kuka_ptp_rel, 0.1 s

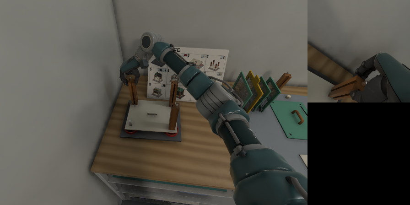R joints 70 16 -54 57 81 -76 -45, 669 10 197, 1 -1 -100, 25 97 -1, 18, tips 15 28 124, 23 61 125, 6 61 125, -10 43 56, -22 42 51. Torso joints 790. Base. Head -9 49. Camera 133 -15 658, 65 -10 -75, -16 -99 0

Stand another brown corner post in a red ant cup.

PTP_REL {A1 0.00, A2 -0.12, A3 0.00, A4 -0.33, A5 -0.01, A6 0.06, A7 -0.22}
GRIP(3.4)
SET_thumb({thumb_x -2.0, thumb_y -13.3, thumb_z 6.2})
SET_index({index_x 1.7, index_y 8.3, index_z 2.9})
SET_middle({middle_x 0.4, middle_y 5.7, middle_z 2.5})
